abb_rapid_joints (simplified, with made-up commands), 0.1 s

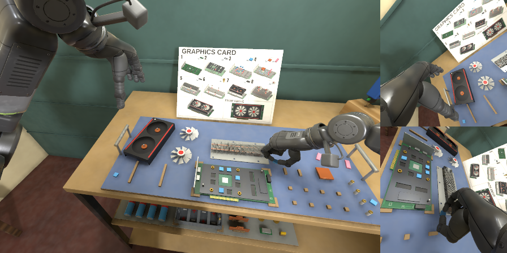R joints 99 56 -102 97 107 -45 -30, 520 -202 44, 0 -1 -100, 45 89 0, 3, tips 18 34 106, 19 59 108, 6 45 63, -10 43 56, -22 41 51. L joints 92 41 -41 111 65 -115 51, 488 208 303, 0 0 -100, -100 0 0, 96, tips 15 12 123, 21 -106 124, 4 -106 125, -13 -107 122, -28 -104 102. Torso joints 205. Base. Camera 147 12 516, 73 12 -68, 14 -99 -2
T_ROB_R: MoveAbsJ [98.7,55.7,-102.0,97.4,106.5,-45.2,-29.9], v10, fine, tool0;
T_ROB_R: g_MoveTo 2.9;
T_ROB_R: Set_thumb [17.7,34.0,106.1];
T_ROB_R: Set_index [18.5,58.7,108.2];
T_ROB_R: Set_middle [6.4,45.1,62.5];
T_ROB_R: Set_ring [-9.8,42.6,55.9];
T_ROB_R: Set_little [-22.0,41.5,51.2];
T_ROB_L: MoveAbsJ [91.9,40.8,-41.3,111.2,64.9,-115.3,51.0], v10, fine, tool0;
T_ROB_L: g_MoveTo 96.0;
T_ROB_L: Set_thumb [15.0,12.0,123.1];
T_ROB_L: Set_index [21.1,-105.7,124.2];
T_ROB_L: Set_middle [4.0,-106.2,125.3];
T_ROB_L: Set_ring [-12.6,-106.9,121.5];
T_ROB_L: Set_little [-28.2,-104.4,102.2];
Set_torso [205.0];
Set_base [0.0,0.0,0.0];

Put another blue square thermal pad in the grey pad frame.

T_ROB_R: MoveAbsJ [99.3,52.0,-102.8,102.3,108.4,-45.8,-33.6], v400, fine, tool0;
T_ROB_R: g_MoveTo 0.0;
T_ROB_R: Set_thumb [17.9,39.1,103.7];
T_ROB_R: Set_index [19.5,53.2,105.5];
T_ROB_R: Set_middle [6.4,45.1,62.4];
T_ROB_R: Set_ring [-9.9,42.4,55.9];
T_ROB_R: Set_little [-21.4,40.7,52.1];
